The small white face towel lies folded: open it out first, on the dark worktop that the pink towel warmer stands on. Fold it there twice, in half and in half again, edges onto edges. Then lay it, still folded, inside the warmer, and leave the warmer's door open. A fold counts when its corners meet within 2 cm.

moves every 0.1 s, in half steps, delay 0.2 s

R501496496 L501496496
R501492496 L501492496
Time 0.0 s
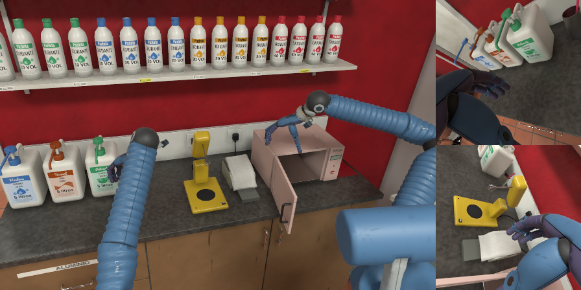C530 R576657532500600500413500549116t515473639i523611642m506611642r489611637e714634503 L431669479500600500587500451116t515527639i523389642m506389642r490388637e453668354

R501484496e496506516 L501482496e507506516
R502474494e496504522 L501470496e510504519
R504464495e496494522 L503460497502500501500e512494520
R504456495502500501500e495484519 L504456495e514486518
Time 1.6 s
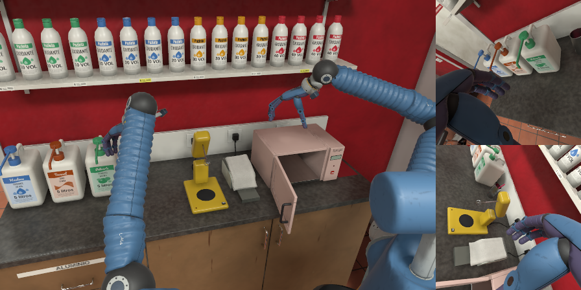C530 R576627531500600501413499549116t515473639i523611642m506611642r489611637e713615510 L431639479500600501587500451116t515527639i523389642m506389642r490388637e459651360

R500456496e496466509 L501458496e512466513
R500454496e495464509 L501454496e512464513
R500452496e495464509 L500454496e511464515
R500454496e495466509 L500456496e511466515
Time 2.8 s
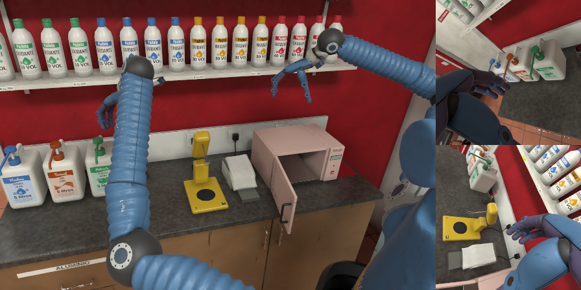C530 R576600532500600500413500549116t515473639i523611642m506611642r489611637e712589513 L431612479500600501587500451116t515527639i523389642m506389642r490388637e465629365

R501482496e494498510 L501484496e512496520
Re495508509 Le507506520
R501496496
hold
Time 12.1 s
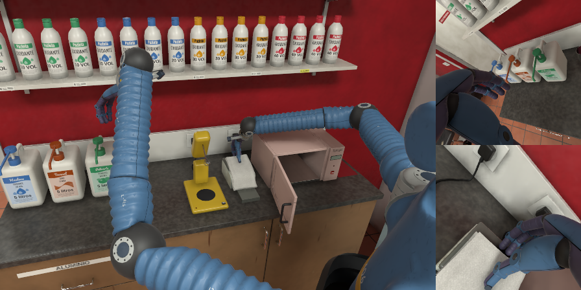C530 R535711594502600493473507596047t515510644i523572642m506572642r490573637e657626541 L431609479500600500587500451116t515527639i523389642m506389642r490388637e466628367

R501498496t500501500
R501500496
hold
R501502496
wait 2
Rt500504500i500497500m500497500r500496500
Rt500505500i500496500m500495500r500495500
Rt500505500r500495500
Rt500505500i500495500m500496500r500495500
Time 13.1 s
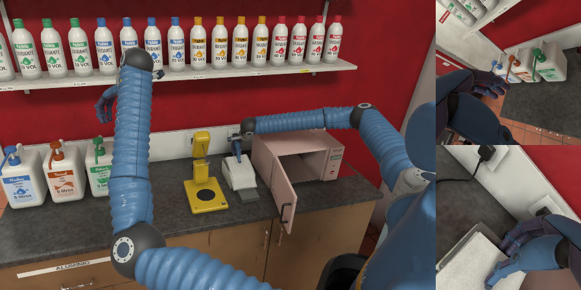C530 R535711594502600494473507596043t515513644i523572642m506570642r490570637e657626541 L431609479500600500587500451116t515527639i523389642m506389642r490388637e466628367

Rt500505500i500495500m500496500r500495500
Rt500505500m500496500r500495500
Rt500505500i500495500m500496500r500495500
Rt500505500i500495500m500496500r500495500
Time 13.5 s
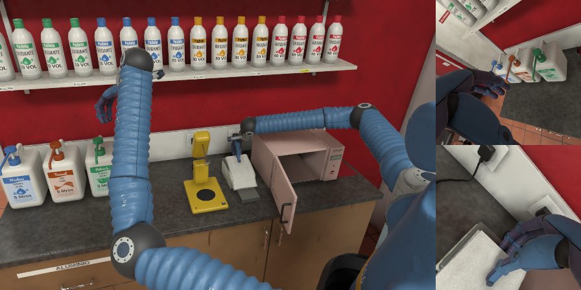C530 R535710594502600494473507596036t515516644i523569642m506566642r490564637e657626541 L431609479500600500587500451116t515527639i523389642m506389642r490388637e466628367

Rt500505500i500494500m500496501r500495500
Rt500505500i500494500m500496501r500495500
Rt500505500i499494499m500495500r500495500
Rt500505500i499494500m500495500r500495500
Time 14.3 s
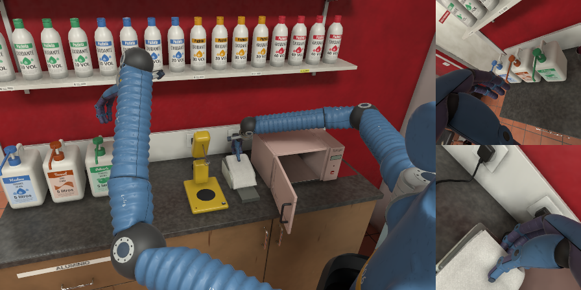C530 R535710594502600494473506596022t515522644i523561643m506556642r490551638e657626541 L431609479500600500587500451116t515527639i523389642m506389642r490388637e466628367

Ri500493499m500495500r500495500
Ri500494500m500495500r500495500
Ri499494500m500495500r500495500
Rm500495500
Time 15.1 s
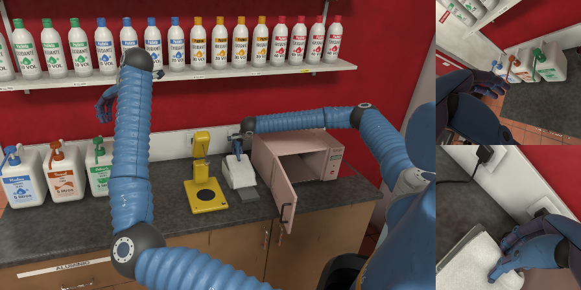C530 R535710595501600494473506596015t515520644i524554643m506545642r490542638e657626541 L431609479500600500587500451116t515527639i523389642m506389642r490388637e466628367

Ri499491498
Ri499490498
Ri499490498
hold
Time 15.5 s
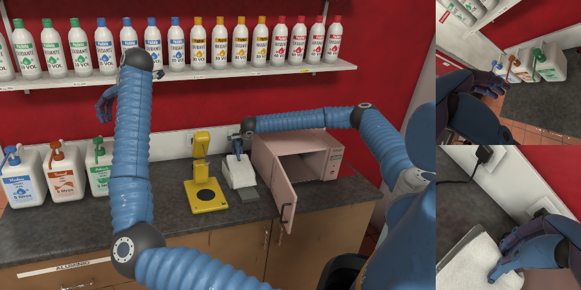C530 R535709595501600494473506596012t515519644i524551644m506543643r490542638e657625541 L431609479500600500587500451116t515527639i523389642m506389642r490388637e466628367

Ri499491498
Rt500505501i498495498m500498499
Rt501509501i497493497m500496498
Rt501513501i498497498m500495498
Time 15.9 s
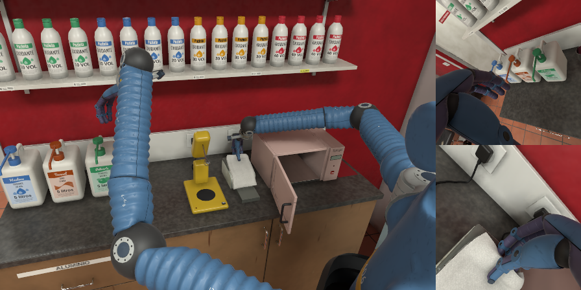C530 R535710594501600494473506596009t514519644i523543642m506543643r490542638e657626541 L431609479500600500587500451116t515527639i523389642m506389642r490388637e466628367

R501504496t501513500
R501504496
hold
R502504494
Ri499496498
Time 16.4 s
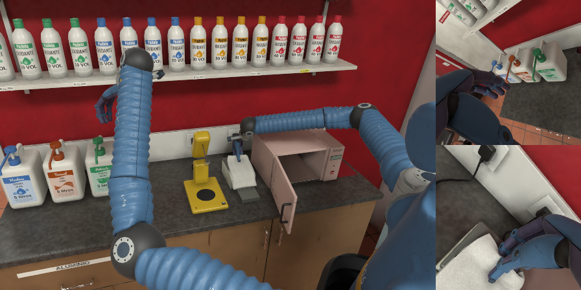C530 R535710594502600493473507596007t514521644i522543642m506542643r490542638e657626541 L431609479500600500587500451116t515527639i523389642m506389642r490388637e466628367

R503502493
R503502493
R503502493
hold
R503502493
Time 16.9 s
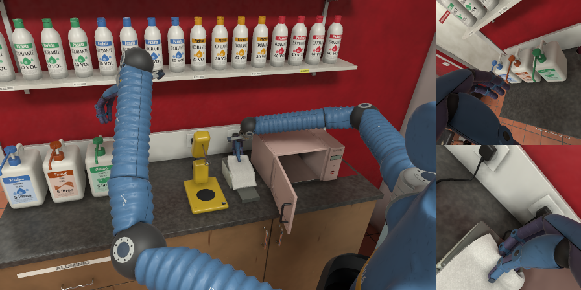C530 R535710593502600493473507596007t514521644i522544642m506542643r490542638e657626541 L431609479500600500587500451116t515527639i523389642m506389642r490388637e466628367

hold
R503502493i499495498
hold
R501500492
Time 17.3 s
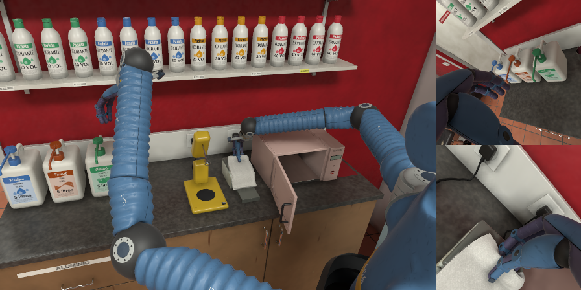C530 R535710593502600493473507596007t514521644i522544642m506542643r490542638e658626541 L431609479500600500587500451116t515527639i523389642m506389642r490388637e466628367

hold
R502500494
R502500494
hold
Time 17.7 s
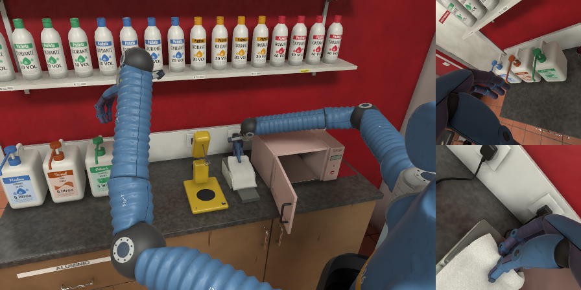C530 R535711592502600493473507596006t514521644i523543642m506542643r490542638e658626541 L431609479500600500587500451116t515527639i523389642m506389642r490388637e466628367

R502500494
hold
hold
hold
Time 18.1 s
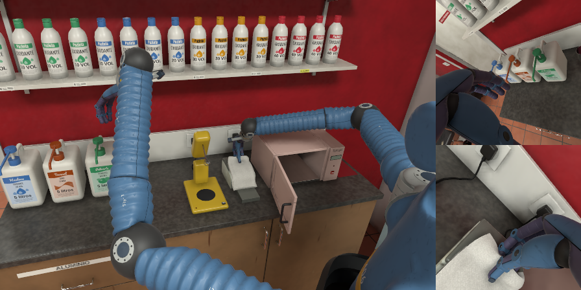C530 R535711592502600493473507596006t514521644i523543642m506542643r490542638e658626541 L431609479500600500587500451116t515527639i523389642m506389642r490388637e466628367

R501490496
R502478494
R501460492
R501444492t501511500
R501436492
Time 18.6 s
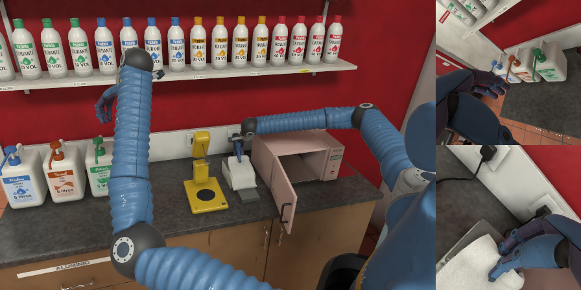C530 R536708591502600493473507596006t514522645i523544642m507542643r490542638e659625540 L431609479500600500587500451116t515527639i523389642m506389642r490388637e466628367

R503438493e500484500 Le505500508
R502450494t501511500
R500466494
R500482496
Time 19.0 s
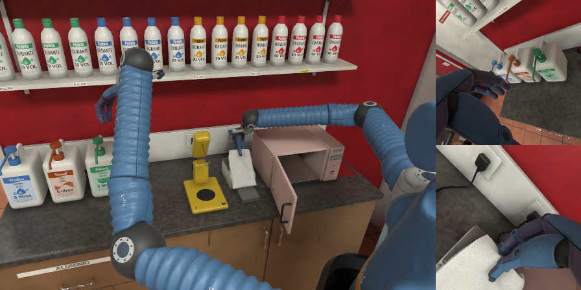C530 R536697590502600494473507596006t514522644i523544642m507542643r490542638e661622540 L431609479500600500587500451116t515527639i523389642m506389642r490388637e466628367

hold
hold
hold
hold
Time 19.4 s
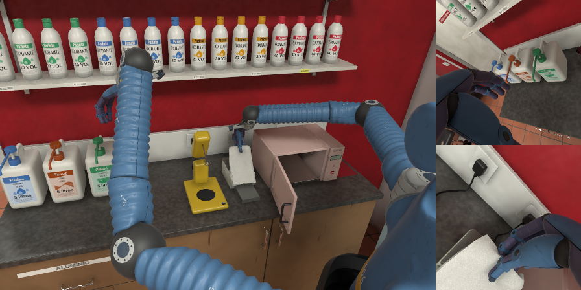C530 R536694590502600494473507596006t515522644i523544642m507542643r490542638e661622540 L431609479500600500587500451116t515527639i523389642m506389642r490388637e466628367

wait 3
R501496496
hold
R501488496
R502476494
R499454485502498501500
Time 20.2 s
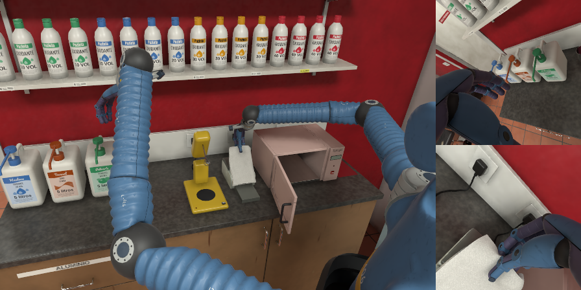C530 R536694590502600493473507596006t515522644i523544642m507542643r490542638e661622540 L431609479500600500587500451116t515527639i523389642m506389642r490388637e466628367

R495430470504492501500
R492410454506484502500
R492406437507480503500
R493416424507476503500e519482495
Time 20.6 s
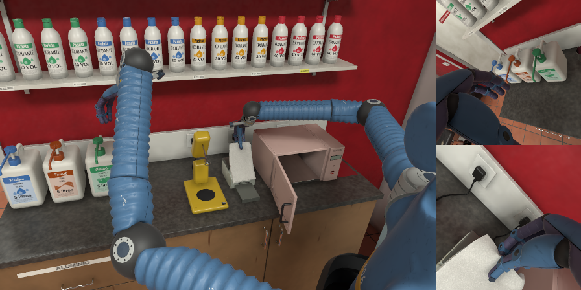C530 R535684586501600495469505595006t515522644i523544642m507542643r490542638e664620539 L431609479500600500587500451116t515527639i523389642m506389642r490388637e466628367

R493438414504470501500
R497460404502466501500t500511500
R500480395500462500500
R502490389500460500500
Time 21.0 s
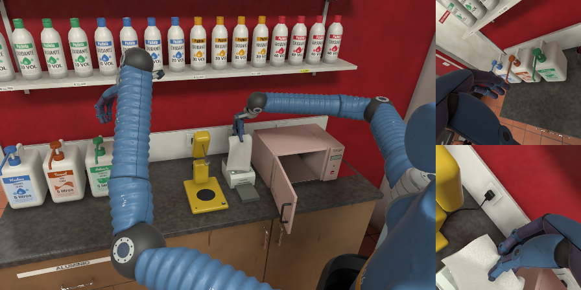C530 R534669571500600500452500587005t515523645i523544642m507542643r490542638e670618538 L431609479500600500587500451116t515527639i523389642m506389642r490388637e466629367

R502494385498460499500
R498496383498460499500
R489500391498458499500i498494497
R476504401497458501500e490494503
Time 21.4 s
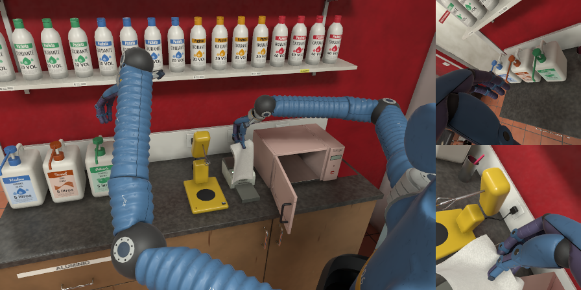C530 R534668548500600501429499570005t516523645i523544642m506542643r490542638e675619537 L431609479500600500587500451116t515527639i523389642m506389642r490388637e466628367

R463506413497460501500
R448508424498460499500
R430514436498460499500
R417516448498460499500
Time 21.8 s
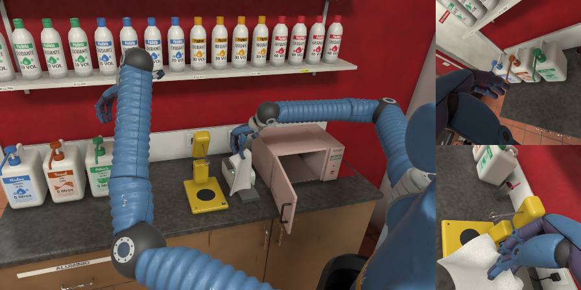C530 R528669529500600501412499547005t517523645i522545642m506541643r490542638e669618538 L431609479500600500587500451116t515527639i523389642m506389642r490388637e466628367

R407516457499460502500e409492514
R401518462499458502500e403494512
R399516463499460502500i499493497e392494507
R398518465499460502500
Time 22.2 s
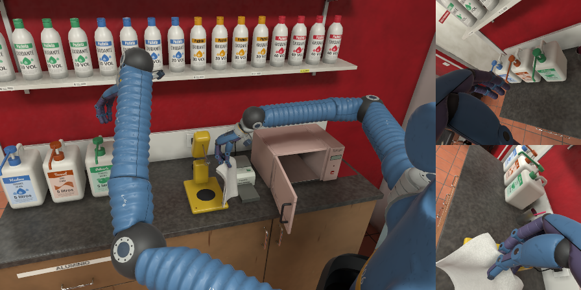C530 R511673519500600500402500519004t518523645i522545642m506541643r490542638e651616541 L431609479500600500587500451116t515527639i523389642m506389642r490388637e466628367

R399520467499460502500
R399526472499464502500
R399530478499472502500
R401538485502480501500t497511500e394516486
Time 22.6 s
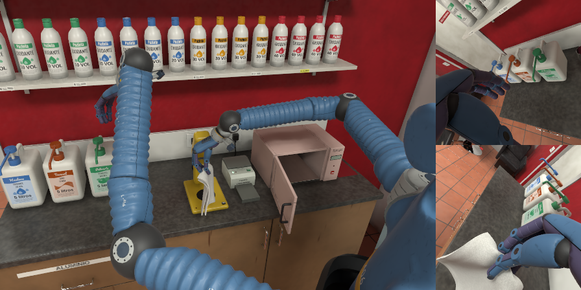C530 R489678512500600500401500490004t518524645i523544642m506541643r490542638e629617541 L431609479500600500587500451116t515527639i523389642m506389642r490388637e466628367

R401546489502486501500
R405550491501490503500
R409554490499492502500
R414554488e406536472
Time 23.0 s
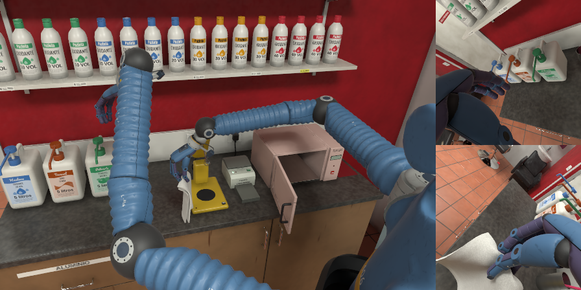C530 R468688509501600500403501476004t518524645i524545642m506541643r490542638e607621537 L431609479500600500587500451116t515527639i523389642m506389642r490388637e466629367

R422554485e411534470
R428554481e418534468
R431556479
R433554478
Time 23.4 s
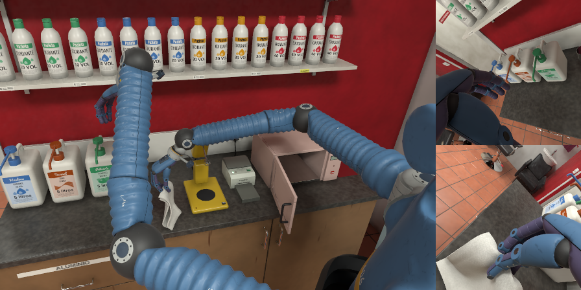C530 R450700507501600499404500473004t518524645i524545642m506541643r490542638e589627531 L431609479500600500587500451116t515527639i523389642m506389642r490388637e466628367

R437550480
R443546482
R446542483
R449540482e437534458
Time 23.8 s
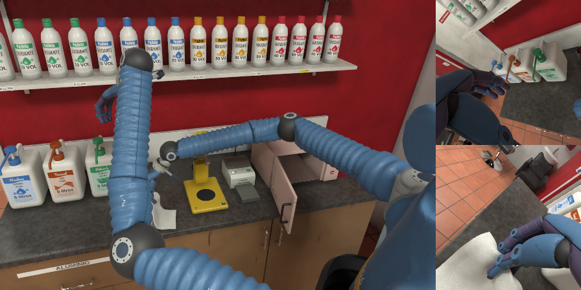C530 R436711503501600499404500473004t518524645i524545642m506541643r490542638e576634524 L431609479500600500587500451116t515527639i523389642m506389642r490388637e466628368

R449540482e440532455
R449538482
R449538482
R457534483
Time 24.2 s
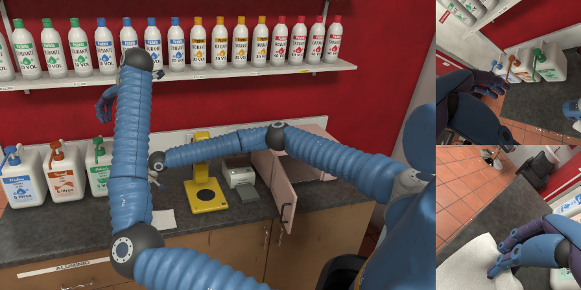C530 R425721500500600499404500474004t518524645i524545642m506541643r490542638e564640516 L431609479500600500587500451116t515527639i523389642m506389642r490388637e466628367

R468524488
R481512493
hold
hold
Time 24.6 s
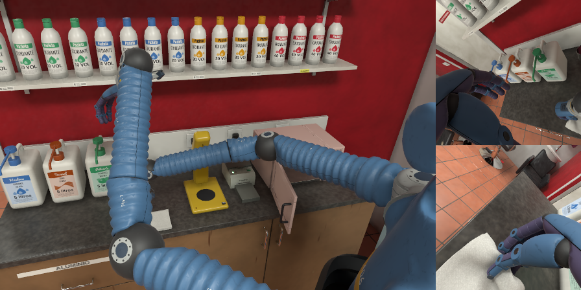C530 R417727498500600499404500474004t518524645i524545642m506541643r490542638e558645510 L431609479500600500587500451116t515527639i523389642m506389642r490388637e466628368

hold
R501494496502498501500
hold
R500496496
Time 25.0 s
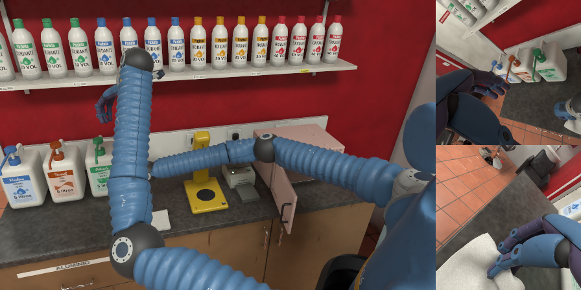C530 R416728497500600500404500474004t518524645i524545642m506541643r490542638e557646509 L431609479500600500587500451116t515527639i523389642m506389642r490388637e466628368

Rt497510500
Rt497505500i499500499m500504499r499507501
Rt497495500i500515500m500514500r499520501
Rt497488499i500521500m500528500r500524500
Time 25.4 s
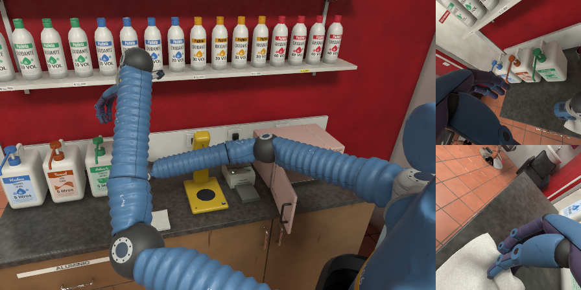C530 R415729497500600500404500473004t518524645i524545642m506541643r490542638e557646509 L431609479500600500587500451116t515527639i523389642m506389642r490388637e466628368

Rt498486499i500521499
Ri499515499m499517499r501511499
Rt500496500i500508500m500507500r500508499
Rm500503500
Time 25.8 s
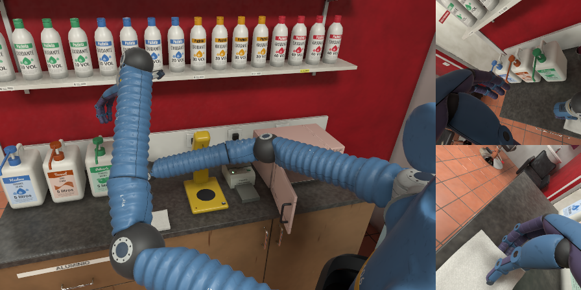C530 R416728497500600500404500473039t515513644i523567642m506568642r489566638e557646509 L431609479500600500587500451116t515527639i523389642m506389642r490388637e466628368

Rr500503500
R500494496
hold
R495490496
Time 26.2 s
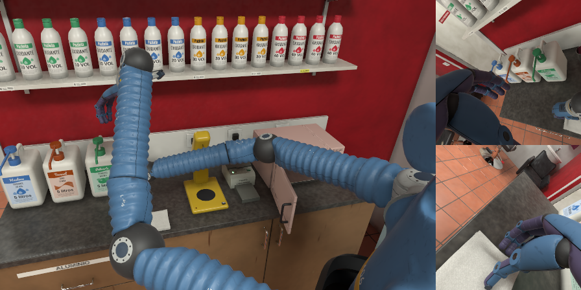C530 R415728497500600500404500473046t515511644i523572642m506572642r489573637e557646509 L431609479500600500587500451116t515527639i523389642m506389642r490388637e466628368

R491484495
R486476492
R486472492
R488470493500502500500
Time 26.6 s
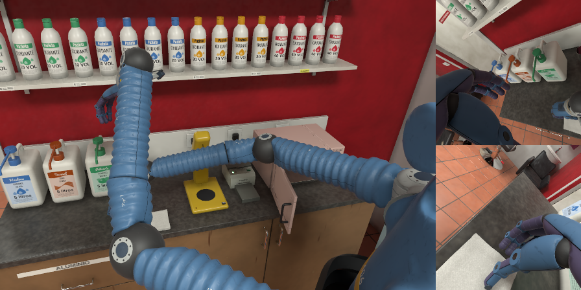C530 R414727497500600500404500473046t515511644i523572642m506572642r490573637e555645507 L431609479500600500587500451116t515527639i523389642m506389642r490388637e466628368

R490470492500504500500e484490485
R499474491500514500500e487478495
R508478490500528500500
R516482493500536500500
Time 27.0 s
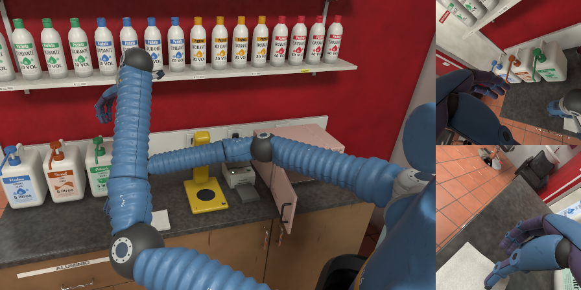C530 R411722496500600500403500475046t515511644i523572642m506572642r490573637e553641507 L431609479500600500587500451116t515527639i523389642m506389642r490388637e466628368

R520482493500538500500
R522486493501538498500
R523488492501538498500
R523486492500538500500e498468499
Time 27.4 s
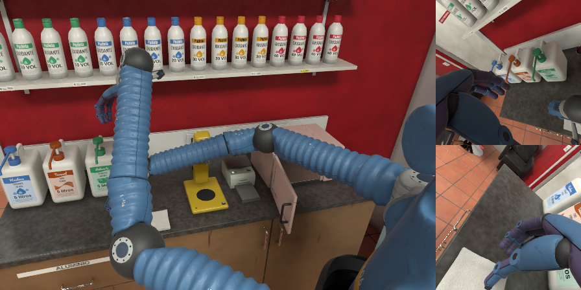C530 R414719495500600499400500500046t515511644i523572642m506572642r490573637e556631510 L431609479500600500587500451116t515527639i523389642m506389642r490388637e466628368

R523486492500538500500
R523482492501538498500
R525492490499538497500
R523488492499538497500
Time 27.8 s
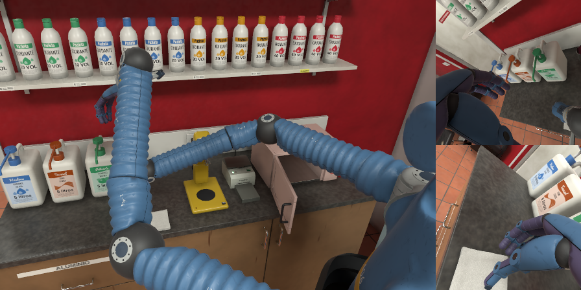C530 R418716494500600499404500528046t515511644i523572642m506572642r490573637e557624511 L431608479500600500587500451116t515527639i523389642m506389642r490388637e466628367

R522486493501538498500e491490495
R523486492501538498500e490490492
R523488490501538498500e489492489
R523482492501538498500e489490489
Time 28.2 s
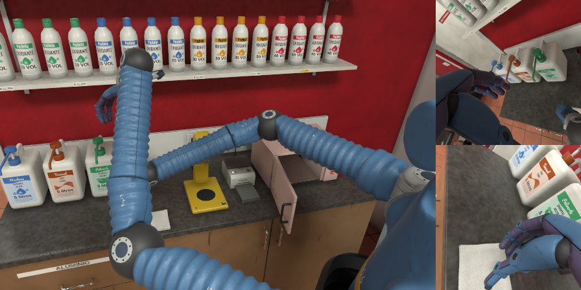C530 R423715493501600498415501553046t515511644i523572642m506572642r490573637e557622512 L431609479500600500587500451116t515527639i523389642m506389642r490388637e466628367

R523488492501538498500e485502488
R523486492499536497500e485498488
R523486492499536497500
R522484493501538498500
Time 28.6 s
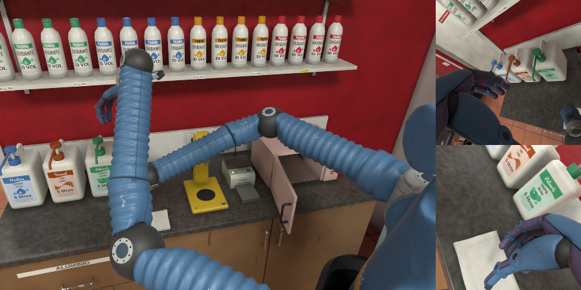C530 R428713491501600498433502574046t515511644i523572642m506572642r490573637e556619511 L431609479500600500587500451116t515527639i523389642m506389642r490388637e466628368

R523486492501538498500
R521486491501536498500
R521488491501534498500e482500485
R518490492501528498500
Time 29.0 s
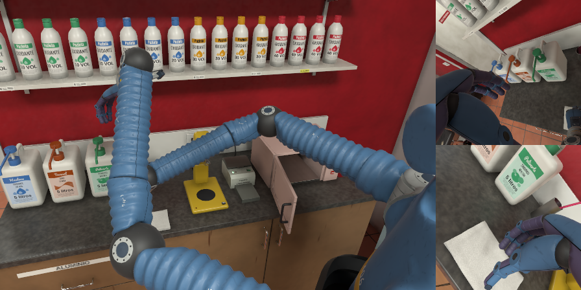C530 R433711491501600497456503590046t515511644i523572642m506572642r490573637e555618509 L431609479500600500587500451116t515527639i523389642m506389642r490388637e466628368

R513492494501520498500
hold
R503496497
R503496499500500500500
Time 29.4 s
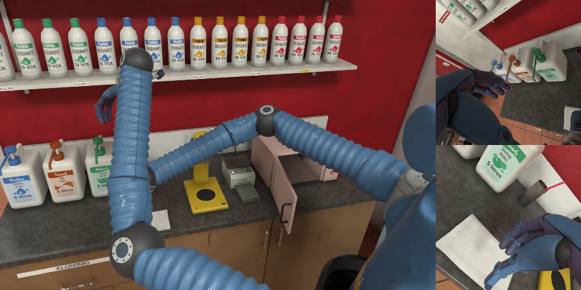C530 R436709490501600497473503596046t515511644i523572642m506572642r490573637e554617508 L431609479500600500587500451116t515527639i523389642m506389642r490388637e466628368

hold
hold
R499512497t500502500i500497500m500497500r500497500
R499532497500502500500i499498500m500499500
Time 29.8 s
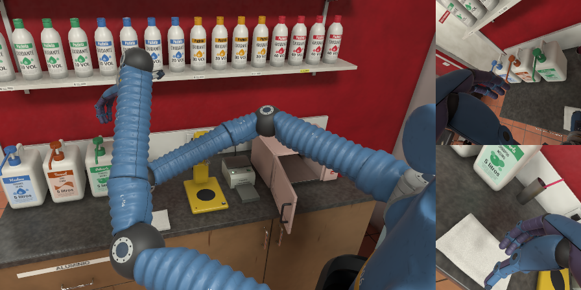C530 R436709490501600497473503596046t515511644i523572642m506572642r490573637e554617508 L431609479500600500587500451116t515527639i523389642m506389642r490388637e466628368

R500562500500504500500t500507501i499496499m500498499e482542486
R499580502t500502500i500499500m500499500e479554483
R500580500500502500500t500502500i500498500e478552481
R501564498500502500500t500498499i500500501
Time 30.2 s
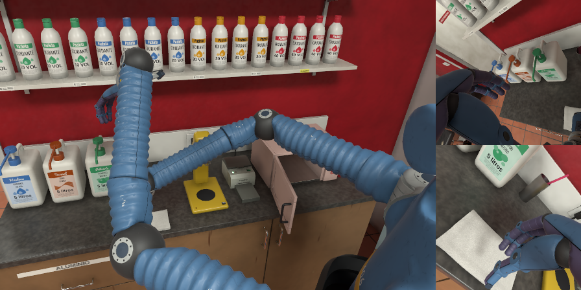C530 R436719490501600496475504597039t515515645i523569642m506570642r490570637e552623507 L431609479500600500587500451116t515527639i523389642m506389642r490388637e466628368

R500534500
R503526497
R503516497
R501504498
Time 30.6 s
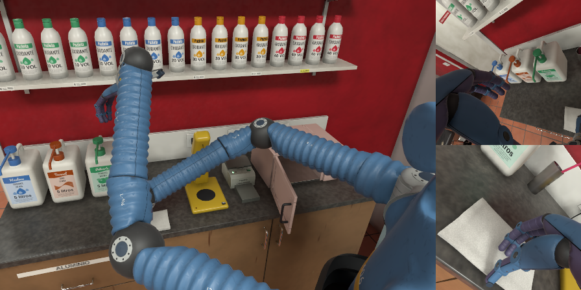C530 R435732491501600496476504597039t515515644i523569643m506569642r490570637e550630505 L431609479500600500587500451116t515527639i523389642m506389642r490388637e466628368

R501502498i500500499
hold
Ri501501500
hold
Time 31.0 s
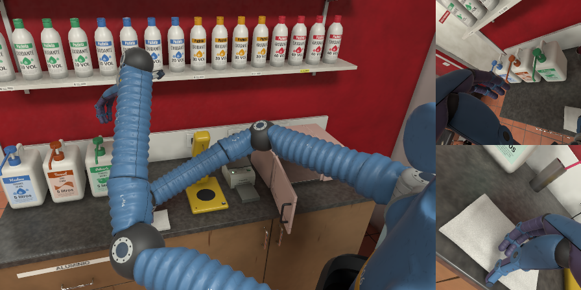C530 R435733491501600497476504597039t515515644i523568642m506569642r490570637e550630505 L431609479500600500587500451116t515527639i523389642m506389642r490388637e466628368

hold
R501496496
R501494496i500502501
R501492496m500501501
R501490496
hold
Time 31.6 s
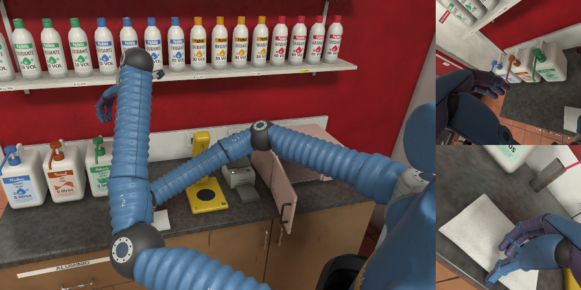C530 R436733491501600497476504597039t515515644i523569642m506569642r490570637e550630505 L431609479500600500587500451116t515527639i523389642m506389642r490388637e466628368

R501494498
hold
Ri500499500
hold
Rt500504500i500496499m500496499r500496500
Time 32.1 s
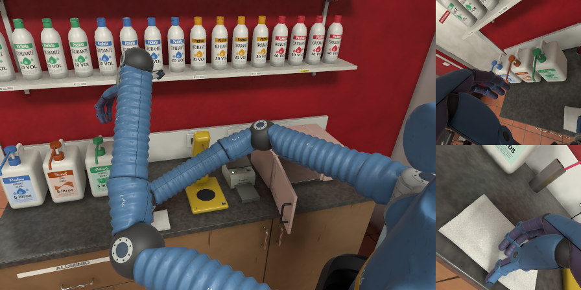C530 R435732491501600496476504597039t515515644i523569643m506569643r490570637e550630505 L431609479500600500587500451116t515527639i523389642m506389642r490388637e466628368

Rt500505500i500494499m500494499r500495500
Rt499505500r500495500
Rt499505500i500496500m500495500r500495500
Rt500505500i500496501m500496501r500495500
Rt500505500m500496501r500495500
